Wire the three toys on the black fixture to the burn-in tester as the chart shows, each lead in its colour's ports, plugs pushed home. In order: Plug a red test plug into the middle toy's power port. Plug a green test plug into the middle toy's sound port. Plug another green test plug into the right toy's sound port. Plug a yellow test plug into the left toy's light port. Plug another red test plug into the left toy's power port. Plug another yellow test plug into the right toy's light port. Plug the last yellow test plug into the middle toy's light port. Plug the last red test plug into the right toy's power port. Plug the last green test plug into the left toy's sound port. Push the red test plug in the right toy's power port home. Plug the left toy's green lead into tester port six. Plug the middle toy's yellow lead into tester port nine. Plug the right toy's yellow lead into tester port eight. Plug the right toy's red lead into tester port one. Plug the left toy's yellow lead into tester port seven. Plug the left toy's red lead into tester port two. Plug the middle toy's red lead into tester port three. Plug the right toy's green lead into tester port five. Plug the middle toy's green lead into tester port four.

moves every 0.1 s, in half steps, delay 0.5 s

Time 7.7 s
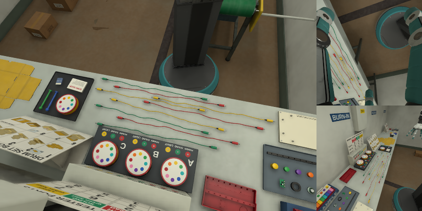C567 R453597432500600500600500508158t500410647i585472647m553573647r447573647l415472647e533480462

hold
B503497496
B511490486
R499500498 B521481474
B530472463
B537465453
B542460447
B543459445
B541460447
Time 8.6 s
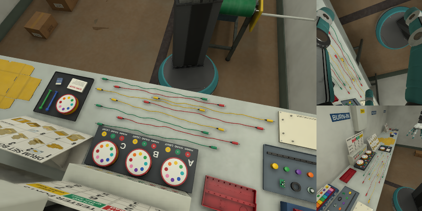C567 R449596433500600500600500506158t500410647i585472647m553573647r447573647l415472647e531480460

B537464452
B531471461
B522480472
B511487483
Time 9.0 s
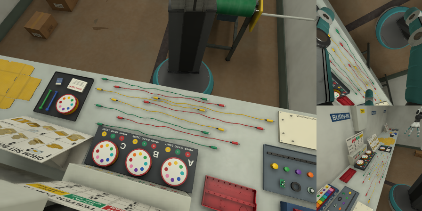C567 R427597430500600500600500491158t500410647i585472647m553573647r447573647l415472647e514480448

hold
hold
hold
R488506492
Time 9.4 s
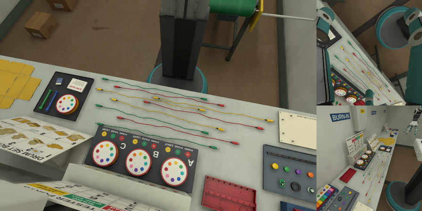C567 R410596432500600500598500478158t500410647i585472647m553573647r447573647l415472647e495480437

hold
hold
hold
hold
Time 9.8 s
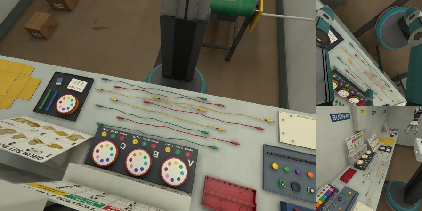C567 R407596433500600500597500476158t500410647i585472647m553573647r447573647l415472647e487481435

hold
hold
R497504498 B500500500 E508501
E532503
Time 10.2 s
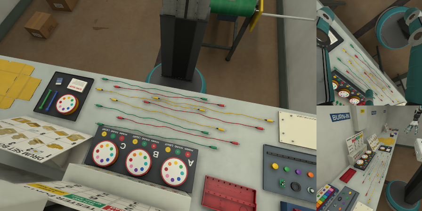C567 R406596434500600500597500476158t500410647i585472647m553573647r447573647l415472647e484482435

E565506
E593509
E606510
E599509
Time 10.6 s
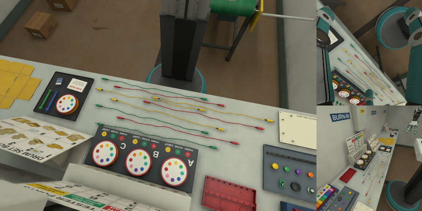C567 R406596433500600500597500476158t500410647i585472647m553573647r447573647l415472647e484482435

E573507
hold
hold
hold
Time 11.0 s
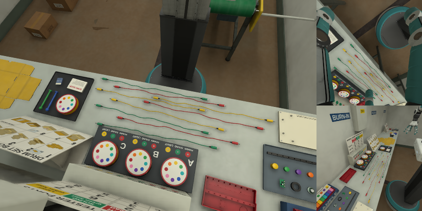C567 R406597433500600500597500476158t500410647i585472647m553573647r447573647l415472647e484482435

hold
hold
hold
hold
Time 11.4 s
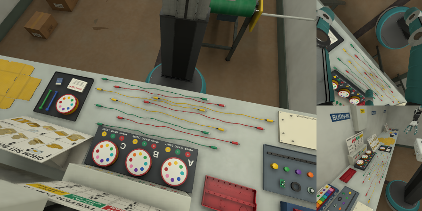C567 R406597433500600500597500476158t500410647i585472647m553573647r447573647l415472647e484482435

R505496474502500504500t500503500i497501500m498497500r502497500l503501500
R515488446504500509500t500507500i493502500m496494500r504494500l507502500
R523480419504500516500t500510500i491503500m494492500r506492500l509503500
R529476402504500520500t500511500i490503500m494492500r506492500l510503500
R533476394504500520500t500509500i490503500m494492500r506492500l510503500
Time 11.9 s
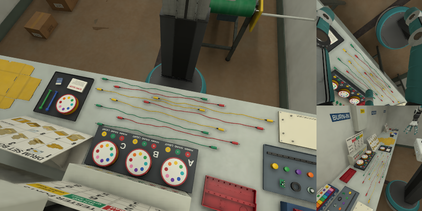C567 R406597433500600500597500476158t500410647i585472647m553573647r447573647l415472647e484482435

R533478394506500519500t500506500i490503500m494492500r506492500l510503500
R533480396506500519500t500505500i490504500m494491500r506491500l510504500
R533482394504500520500t500505500i490504500m494491500r506491500l510504500
R533484394503500518500t500506500i490504500m493491500r506491500l510504500
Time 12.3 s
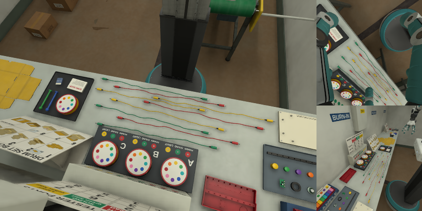C567 R410593420491600503597510476146t500419647i577475647m548565647r452565647l423475647e491480432

R531482395503500518500t500507500i489503500m493491500r507491500l511503500
R532484392504498520500t500508500i489503500m493491500r507491500l511503500
R532488388504498520500t500509500i489503500m493491500r507491500l511503500
R534488387504500520500t500509500i489504500m493491500r507491500l511504500
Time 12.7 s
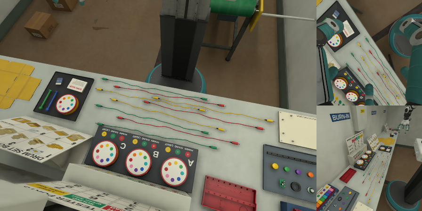C567 R417588400477597507594524477126t500427647i567478647m541557647r459557647l433478647e503477430

R534488387504500520500t500509500i489504500m493491500r507491500l511504500
R535490389504500520500t500509500i489504500m493490500r507490500l511504500
R534494391504500520500t500510500i489504500m493490500r507490500l511504500
R533494390505498522500t500510500i488504500m493490500r507490500l512504500
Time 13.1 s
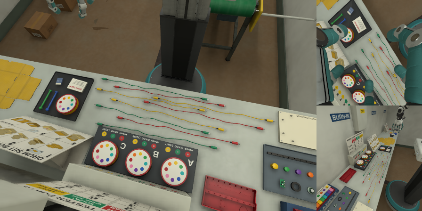C567 R425584377462592510589539478103t500435647i554482647m534546647r466546647l446482647e507477427

R534492391506498519500t500511500i488504500m493490500r507490500l512504500
R532494403505500517500t500511499i492502499m496495499r504495499l506502499
R526496420504500516500t500511499i494502499m496495499r504495499l506502499
R517500441502500510500t500511500i496501500m497496500r503496500l504501500
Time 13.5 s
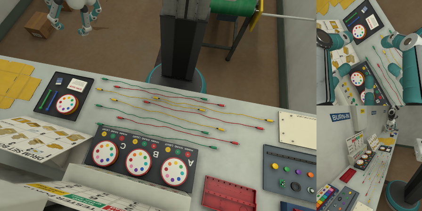C567 R434581350446583513581555480075t500448647i540487647m525534647r475534647l460487647e505479417

R509502459500500506500t500511500i497501500m498497500r502497500
R504502479t500506498i489503496m494491496r506491496l511503496
R499502492t500501500i499500500m500499500r501499500l501500500
Rt500502500
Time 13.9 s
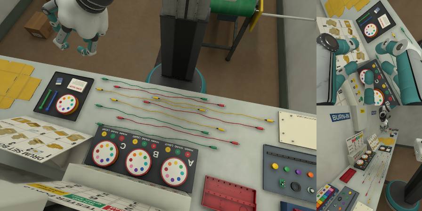C567 R442578329435574517572567482050t500461647i528491647m518524647r482524647l471491647e504483402

Rt500507498i493502497m496494497r504494497l507502497
Rt500516492i480507488m487483488r513483488l521507488
Rt500500501i503499501m501502501r498502501l498499501
R496506495r494508504
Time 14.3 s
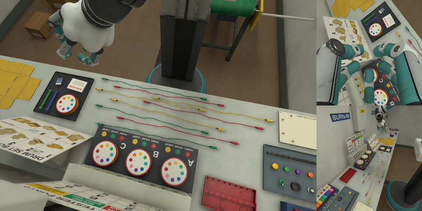C567 R444578322431571517569571483033t500472646i521493645m513518645r486518645l478493645e505486396

R493508494
R493508494
hold
R496504495
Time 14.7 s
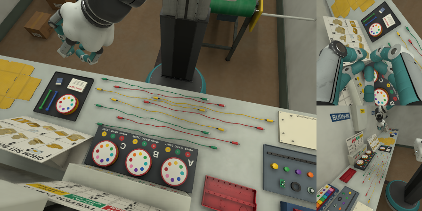C567 R444578322431571517569571483019t500479643i515495642m510513642r490513642l485495643e505486396

hold
hold
R497506497
R497510497e521496515
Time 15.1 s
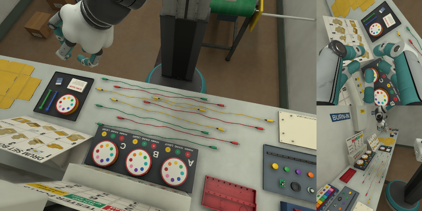C567 R444578322432571517569571483034t500474647i524492647m515520647r485520646l476492647e505487395

R497518497e521504515
R497524497e521510515
R496530495e521516515
R496536495e521524515
R498542496e522528517
R498546496e521530515
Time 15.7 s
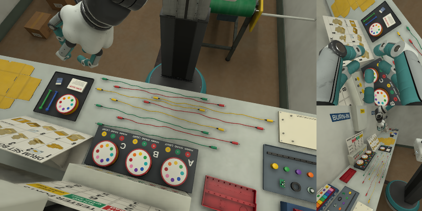C567 R444579322431571517569571483035t500474647i525492647m515521647r485521646l476492647e505487395

R497552497e520532511
R497554497e520532511
R496550495e520532513
R498546494e520532513
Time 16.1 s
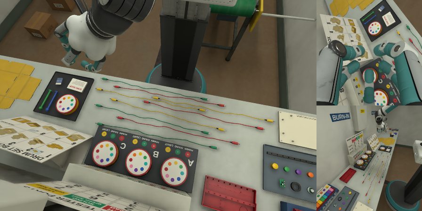C567 R443585322432571517569571483035t500474647i525492647m515521647r485521646l476492647e505493395

R498544496e521530515
R497544497e521530515
R497544497e521530515
R497542497e521530515
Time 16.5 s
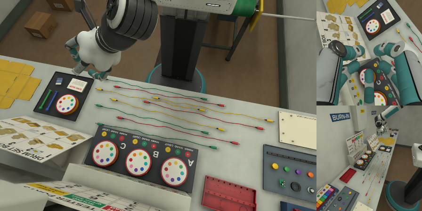C567 R444595322432571517569571483035t500474647i525492647m515521647r485521646l476492647e505503395

R497542497e521530515
R497546497e520532513
R497546497e520532513
R498546496e520532513
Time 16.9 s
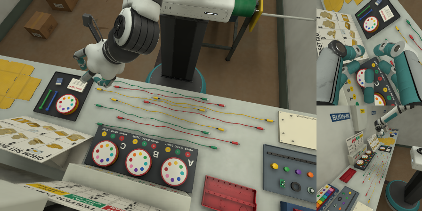C567 R444605322431571517569571483035t500474647i525492647m515521647r485521646l476492647e505512395

R498544496e520532513
R497544497e519532514
R497546497e519532514
R497546497e519532514
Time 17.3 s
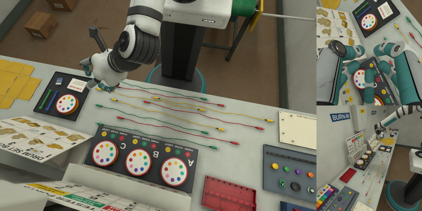C567 R444614322431571517569571483035t500474647i525492647m515521647r485521646l476492647e505521395

R498546496e518532512
R498546496e518532512
R497544497e519532514
R497546497e519532514
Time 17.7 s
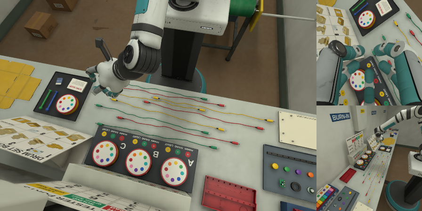C567 R444623322431571517569571483035t500474647i525492647m515521647r485521646l476492647e505530395

R497544497e519532514
R497546497e518532512
R497544497e518532512
R498542496e519532514
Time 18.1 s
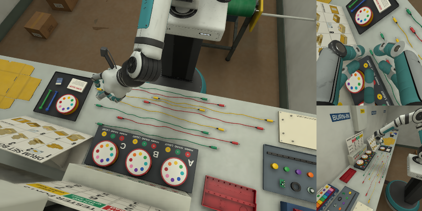C567 R444632322432571517569571483035t500474647i525492647m515521647r485521646l476492647e505539395

R498542496e519532514
R497546497e518532512
R497546497e518532512
R497546497e518532512
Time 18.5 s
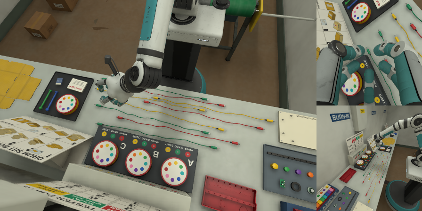C567 R443641322432571517569571483035t500474647i525492647m515521647r485521646l476492647e505548395

R497546497e518532512
R497544499e518532512
R499544498e519532514
R498546496e518532512
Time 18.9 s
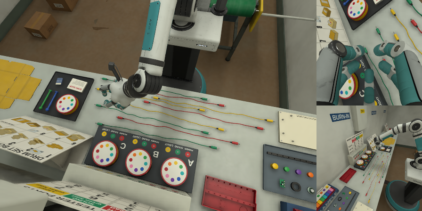C567 R444650322431571517569571483035t500474647i525492647m515521647r485521646l476492647e505557395

R497544497e518532512
R497544497e516532513
R497544497e516532513
R498544496e516532513
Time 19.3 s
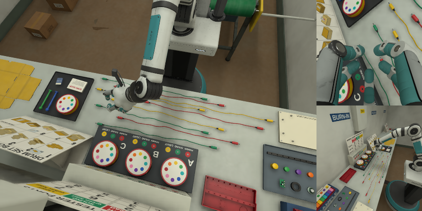C567 R443659322431571517569571483035t500474647i525492647m515521647r485521646l476492647e505567395

R499538498e517530515
R497532499e518528518
R497524497e518520517
R497518497e516508513
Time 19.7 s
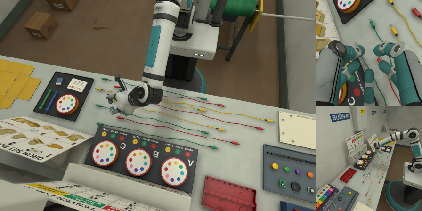C567 R443667322431571517569571483035t500474647i525492647m515521647r485521646l476492647e505576395

R497512497e515498511
hold
hold
hold
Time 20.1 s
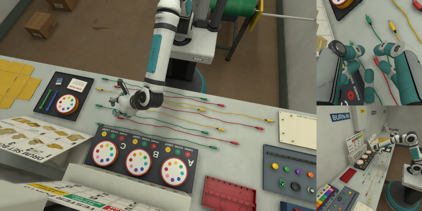C567 R444676322432571517569571483035t500474647i525492647m515521647r485521646l476492647e505584396

R497530497
R496554495501500502500
R493554494
R495540493
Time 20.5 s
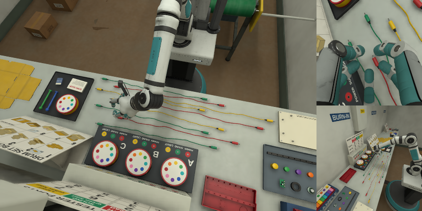C567 R443678322432571517569571483035t500474647i525492647m515521647r485521646l476492647e505586396

R497522497
R497510499
hold
hold
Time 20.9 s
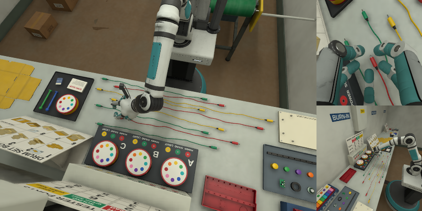C567 R443685321431570517568571483035t500474647i525492647m515521647r485521646l476492647e505588393

hold
hold
hold
R499504498
hold
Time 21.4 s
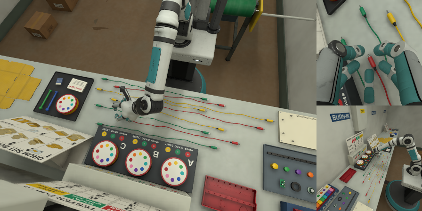C567 R443688321431570517568571483035t500474647i525492647m515521647r485521646l476492647e504590391

hold
R497504499
hold
R494510496
R489518489
R483526485501498497500
R480532482
R481534486
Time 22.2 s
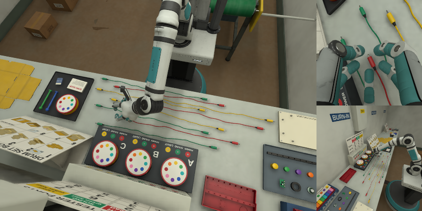C567 R443688321431570517568571483035t500474647i525492647m515521647r485521646l476492647e504589391

R488534492
R495530493
R498524496
R499516498
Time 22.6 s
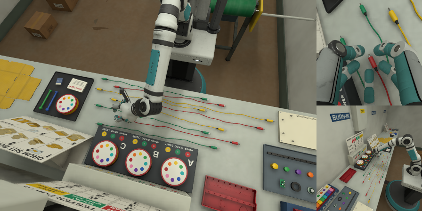C567 R441691320431571517569571484035t500474647i525492647m515521647r485521646l476492647e503591388

hold
hold
R495510498t500501500i499501500m499501500l501501500
R495514498t500505500i496502500m497498500r502498501l505502500
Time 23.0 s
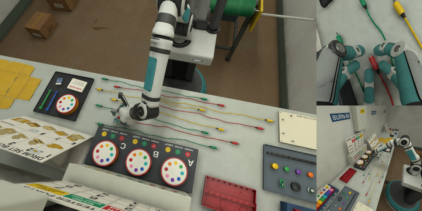C567 R439697318431571517569571484035t500474647i525492647m515521647r485521646l476492647e501594384

R496516500i495502500m497498501r504496501
R496516500t500505500i495502500m497499501r502499502l505502500
R495514498t500505500i495502500m497499501r503499501l506502500
Rt500505500i495501500m496500501r500504501
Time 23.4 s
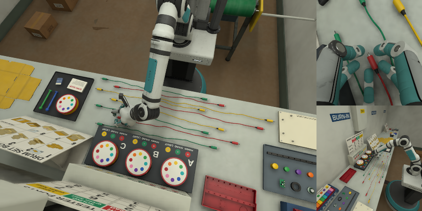C567 R439699318431571517569571484034t500474647i525492647m515519646r485519646l476492647e501595384

R496502500t500504498i495501498m495499499r504499499l505502497
R496490500t500507497i490503495m492495496r507494497l510503495
R495476498t500501500i499500500m497501500r503500501l501500500
R497468497t500499502l498499502
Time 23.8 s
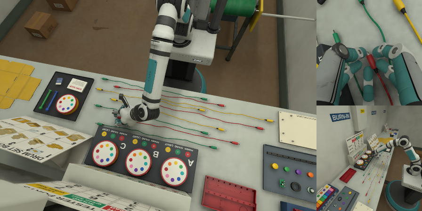C567 R439700317432571516569570484023t500479647i521493647m513514646r487514646l480493647e501595383

R498476496m497503501r503503501
R498488496m496501500r504502500
Rt500499500
Rm495500499r505500499l499500500
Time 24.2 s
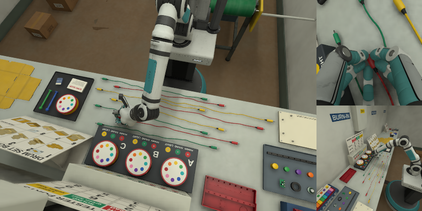C567 R439699317432571517569570484018t500484646i516495646m512512646r488513646l486495646e501595384

hold
hold
R497478499496504495500m494498498r505499498
R500452500490510491500r506499498
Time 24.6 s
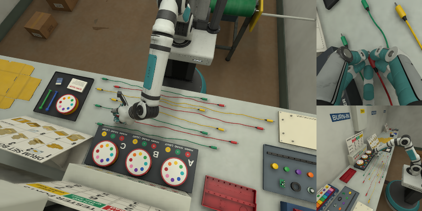C567 R439693317431571517569571484019t500484647i515495646m512514647r488514647l485495647e501593386

R512442504482516483500
R530446505477520475500m493498498r506499498
R544460508472524473500m493498497r507498498
R552478511472524473500
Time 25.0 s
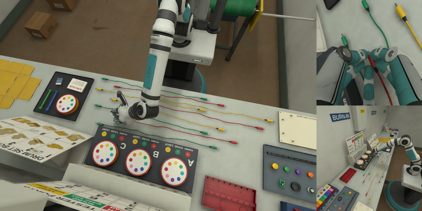C567 R439693317431571517569571484019t500484647i515495646m512515648r489514648l485495647e501593386

R557488513472524473500r507498497
R558490515471526471500m492498497
R560492515473526470500r508498497
R560496510473524470500m492498496
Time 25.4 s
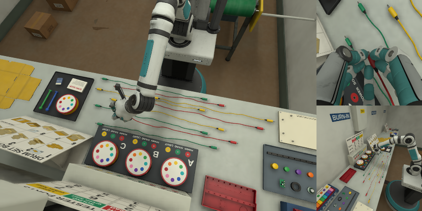C567 R443681318442580514574559468019t500483647i515495647m511514648r489514648l485495647e503587395

R557498503471524471500r508499497
R552500494471524471500m491498496
R548502485471524471500
R545502473471524471500r508499497
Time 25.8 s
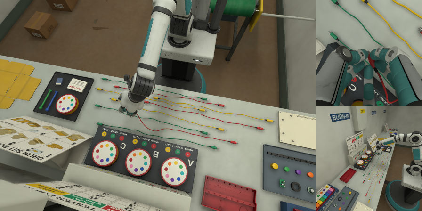C567 R454677321459591505576537446018t500483647i515495647m511514647r489513647l485495647e506582406

R540500456471524471500r509499497
R534502441473524472500
R526506425474522474500m490498497
R517510415475520476500r509500497
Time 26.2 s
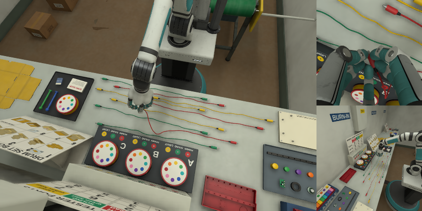C567 R470676322481597487567503426017t500483647i515495647m511513647r489513647l485495647e509578417

R511514409475520476500m490497497
R506516409476520477500r510500497
R501526418480516482500m489497496
R499534434483512485500
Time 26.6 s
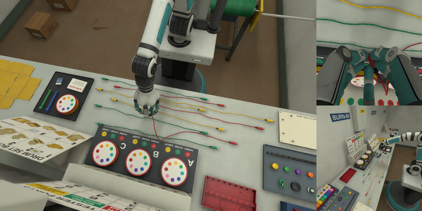C567 R480675313497595469549474417017t500483647i515495647m511513647r489513647l485495647e510578418

R495536455488506492500
R491530471494504496500m489498495r511499496
R494520485
hold
